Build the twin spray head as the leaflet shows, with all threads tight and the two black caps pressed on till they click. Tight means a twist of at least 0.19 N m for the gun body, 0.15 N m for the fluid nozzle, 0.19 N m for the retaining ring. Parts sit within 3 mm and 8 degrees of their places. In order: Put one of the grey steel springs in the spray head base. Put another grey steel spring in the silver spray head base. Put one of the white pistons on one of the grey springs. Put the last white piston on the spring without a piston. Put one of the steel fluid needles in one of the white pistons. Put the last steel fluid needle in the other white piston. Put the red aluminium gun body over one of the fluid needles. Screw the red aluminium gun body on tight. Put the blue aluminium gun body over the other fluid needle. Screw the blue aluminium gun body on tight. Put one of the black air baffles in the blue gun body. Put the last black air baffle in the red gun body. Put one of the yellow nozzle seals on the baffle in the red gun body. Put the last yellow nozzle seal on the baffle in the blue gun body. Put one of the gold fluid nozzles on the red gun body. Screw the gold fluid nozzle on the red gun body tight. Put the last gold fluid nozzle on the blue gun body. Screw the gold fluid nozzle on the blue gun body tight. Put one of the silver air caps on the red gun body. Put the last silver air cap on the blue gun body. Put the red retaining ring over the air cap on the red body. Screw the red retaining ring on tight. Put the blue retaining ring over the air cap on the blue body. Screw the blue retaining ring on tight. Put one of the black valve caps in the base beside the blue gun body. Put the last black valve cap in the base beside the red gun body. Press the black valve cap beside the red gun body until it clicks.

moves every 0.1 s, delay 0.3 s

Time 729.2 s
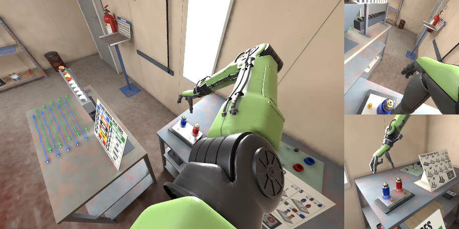C550 R522656395489598485438505578096t516488623i523605624m506603625r490540566e565554341 E448550

B500500485
B500500472
R502500500 B500500459
B500500447
B500500438
R501500499 B500500430
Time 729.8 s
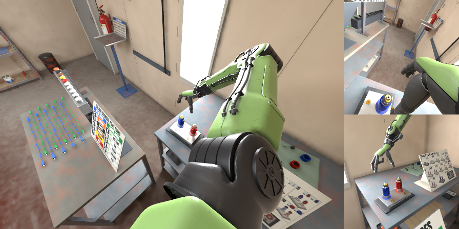C550 R522656395489598485438505578096t515488623i524605624m506606625r490540566e566554341 E448550

R501500499 B500500425
B500500421
B500500420
B500500420
B500500424
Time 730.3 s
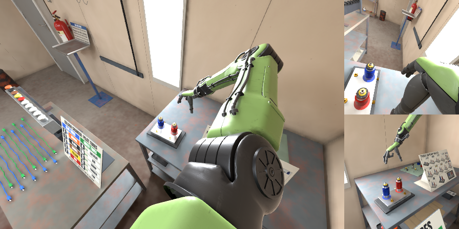C550 R522656395489598485438505578096t515488623i524605624m506606625r490540566e569554339 E448550

B500500429
B500500437
B500500445
B500500456
R498499500 B500500469
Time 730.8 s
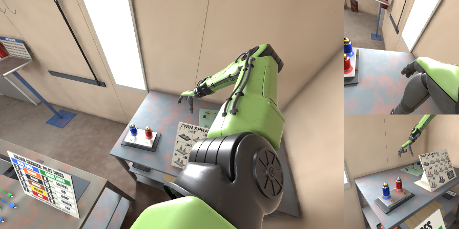C550 R522656395489598485438505578096t515488623i524605624m506606625r490540566e566554341 E448550

B500500482
R497499500
hold
hold
hold
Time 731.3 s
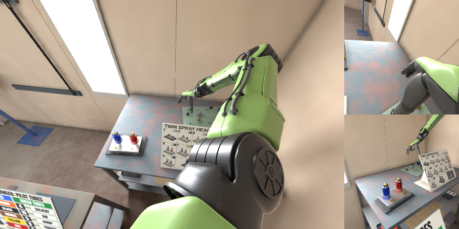C550 R522656396489598485438505578096t515488623i524605624m506606625r490540566e565554341 E448550

hold
R504499502t500502501i500496501m500497500
R508498506501499499500t500510501i500486501m500489500
R513497510503498499500t500512501i500485501m500488500
R517496512503497498500t500513501i500489500m500488500
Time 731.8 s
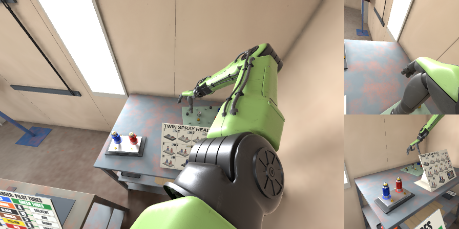C550 R522656396489598485438505578096t515488623i524605624m506606625r490540566e565554341 E448550

R522495514503496498500i500489500m500488500
R525494515504496497500i500489500m500488500
R527494515504496497500t500503498i500489500m500488500
R528493514504496497500t500508499i500488500m500488500
R529492513504496498500t500510500i500495500m500488500
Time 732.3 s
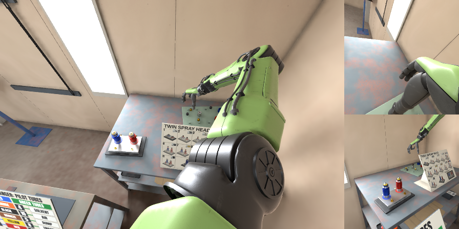C550 R529654401492599488435504576069t515504626i524587626m506590625r490540566e567555340 E448550

R529492512504496498500t500511500i500494500m500495500
R527492510504497497500t500511500m500495500
R523493509504497497500t500507500i500499500m500499500
R517494506t500503499i500496499m500496499r500500499
R512496503501499499500t500502500i500499500m500499500r500500501
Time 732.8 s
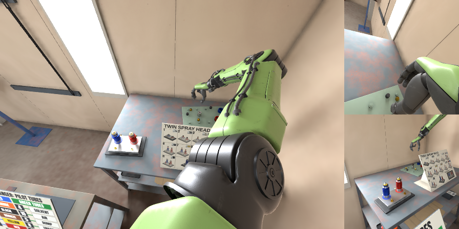C550 R544650408497600495430501571043t515514625i524573626m506572625r490540566e569557338 E448550

R506497501501499499500t500502500i500498500m500499500r500500501
Rt500506499i500498499m500498499r500500498
R500500500t500501500i500500499m500499500r500500499
Rt500501500i500502500m500501500r500500501
Ri500502501m500502501r500500501
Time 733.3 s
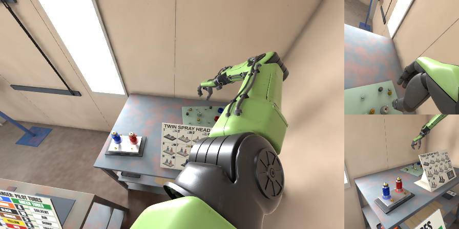C550 R552648412500600499428500569032t515521624i524569625m506569625r490540566e571558338 E448550

R500503500r500500501e499503500
R500508500e499508500
R500513500e499514500
R500518500e500518500
R500524500e500522500
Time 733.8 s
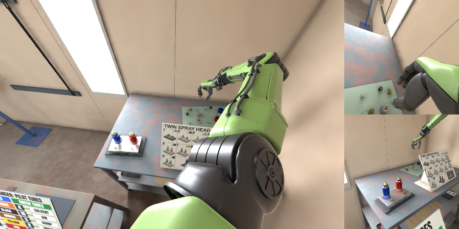C550 R552648411500600500427500569030t515524624i524569625m506570625r490540566e571558338 E448550

R500528500e501524499
R499527501e501524499
R499526501e500524500
R499524501e500523500
R500525501e500523500
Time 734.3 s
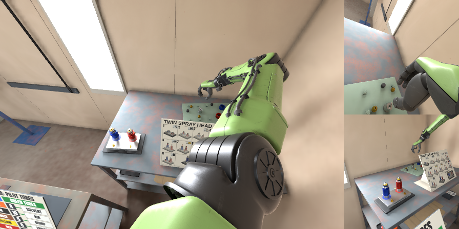C550 R553649411500600500428500569030t515524624i524569625m506570625r490540566e571557337 E448550

R500525501e500523500
R500524501e500523500
R500525502e500523500
R500524502e500523500
R500525501e500523500
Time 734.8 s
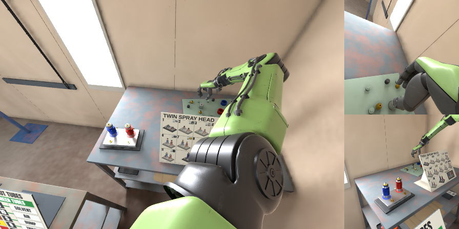C550 R552649411501600500428500569030t515524624i524569625m506570625r490540566e571558337 E448550

R500525501e500523500
R500524501e500523500
R500524502e500523500
R500524502e500523500
R499524501e500523500
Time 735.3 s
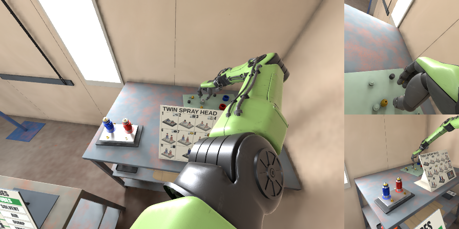C550 R552649411501600500428500569030t515524624i524569625m506570625r490540566e571558337 E448550

R500520501e499522501
R500515501e498518501
R500509501e499511501
hold
hold
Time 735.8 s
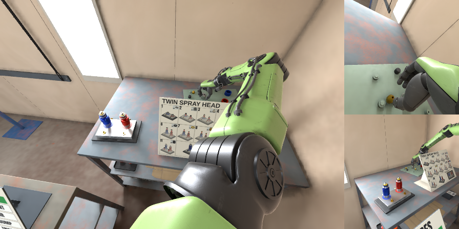C550 R552648411500600500428500569030t515524624i524569625m506570625r490540566e571558337 E448550

hold
hold
hold
R501501499
R502501498
hold
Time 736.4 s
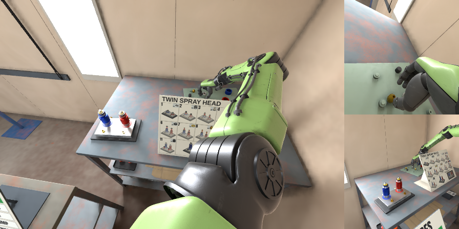C550 R552648412500600500427500569030t515524624i524569625m506570625r490540566e571558338 E448550

hold
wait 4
R501500499
hold
hold
hold
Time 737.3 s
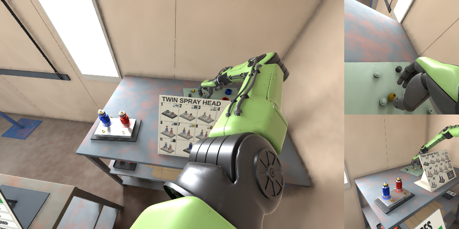C550 R553648411500600499427500569030t515524624i524569625m506570625r490540566e571558337 E448550

R499502500
R499509500e500509500
R500517500e500517500
R500523500e500522500
R500522501e499523500
R500517500e499517500
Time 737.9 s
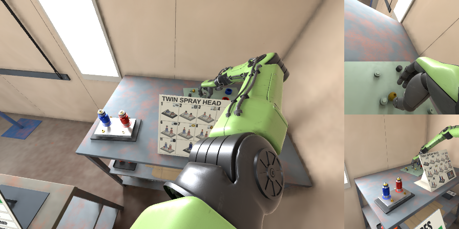C550 R553648411500600500427500569030t515524624i524569625m506570625r490540566e571558337 E448550

Re500508500
hold
hold
hold
hold
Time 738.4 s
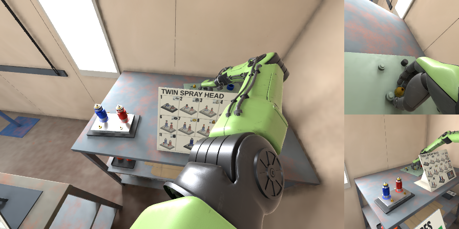C550 R553648411500600500427500569030t515524624i524569625m506570625r490540566e571558337 E448550

Rt500504500i500495500m500495500
hold
Rt500504500i500494500m500495500
Rt500504500i500494500m500495500
Rt500504500i500494500m500495500
Rt500504500i500494500m500495500
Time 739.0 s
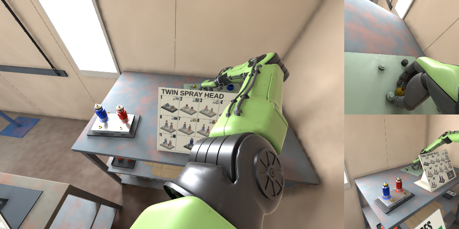C550 R553648411500600500427500569023t515527624i524565626m506565625r490540566e571558337 E448550

Rt500504500i500494500m500494500
R500501500t500502499i500498499m500499499
Rt501507498i499497498m500498498r500500498
Rt501510497i499497498m500497498r500500497
Rr500500497
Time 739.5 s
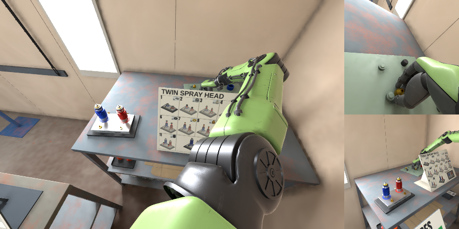C550 R553648411500600500427500569015t515529625i524558626m506559626r490540566e571558338 E448550

R499499500i499496499r500500497
R499496500m500496498r500500497e500496500
R500491500r500500497e500491500
R500485500r500500497e500485500
R500480499e500481500
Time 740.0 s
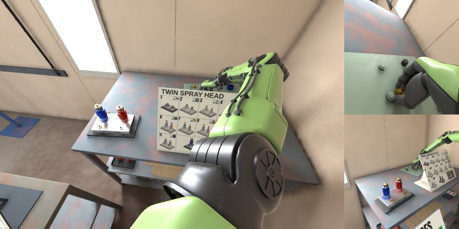C550 R553648411500600499427500569014t515530624i524558625m507560625r490540562e571558337 E448550

R499476499r500501497e499477500
R500472499e499475501
R500470499e498475501
R500471499r500501499e498476501
R499475498e499476501
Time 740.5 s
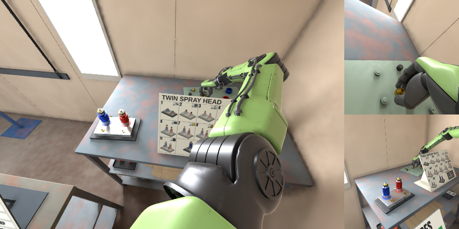C550 R553648411500600499427500569014t515530624i524558625m507560625r490541558e571559337 E448550

R500476498e500477500
R500475498t502509498r500501499e500477500
R500474498e499477500
R499474498e499476500
R499475498e499477500
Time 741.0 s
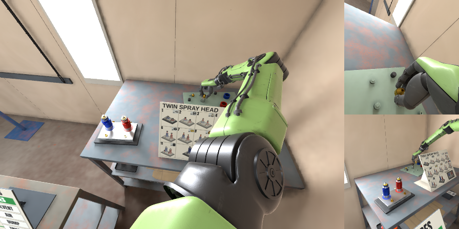C550 R553647412500600499427501568014t515530624i524558625m507560625r490542556e571558338 E448550

R500476498e500477500
R500476498e500477500
R500474498e499476500
R499475498e499477500
R500475498e499477500
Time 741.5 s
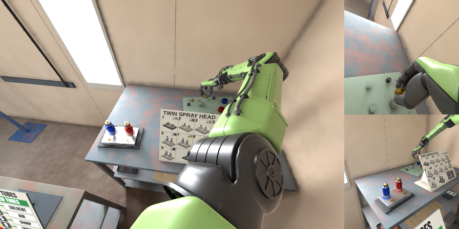C550 R553647412500600499427501568014t515530624i524559626m507560625r490543555e571559338 E448550

R500475498e500477500
R500475498e500477500
R499474498e499476500
R499474498e499476501
R500476499e500477500
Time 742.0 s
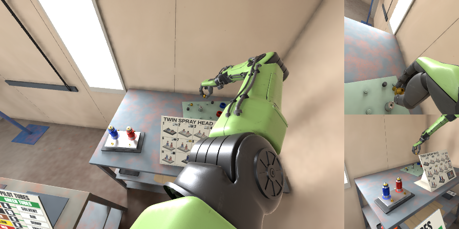C550 R553647412500600499427501568014t515530624i524559626m507560625r490543555e571559338 E448550

R500481498e501478499
R500486498e501483499
R499492499e500491500
hold
R500499501
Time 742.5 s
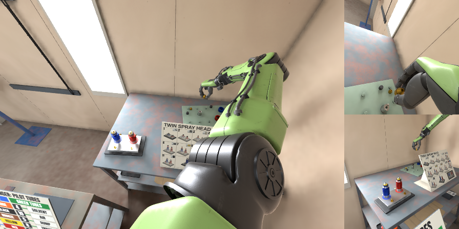C550 R553648411500600499427500569014t515530624i524559626m507560625r490543555e571559337 E448550

hold
hold
hold
Rt500508498m499496499 B500500501
B500500509
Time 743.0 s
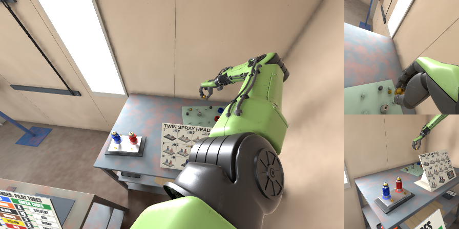C550 R553648411500600499427500569014t515530624i524559626m507560625r490543555e571558337 E448550

B500500524
R498499500 B500500540
R496499500 B500500554
B500500564
R497499500 B500500572
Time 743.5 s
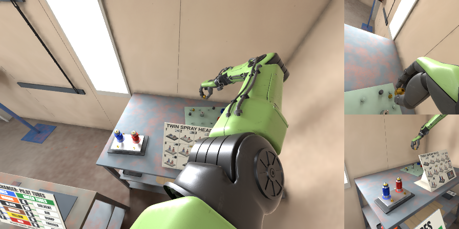C550 R553648411500600500427500569014t515530624i524559626m506560626r490543555e570558337 E448550

B500500575
B500500576
B500500573
B500500567
B500500557
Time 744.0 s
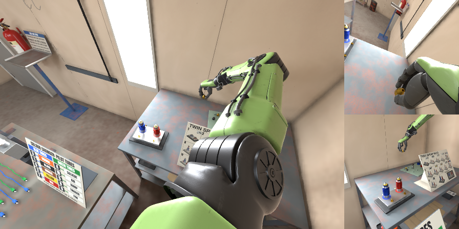C550 R552648411500600499427500569014t515530624i524559626m506560626r490543555e574558336 E448550

B500500546
B500500531
R502500499 B500500516
R504500499
hold
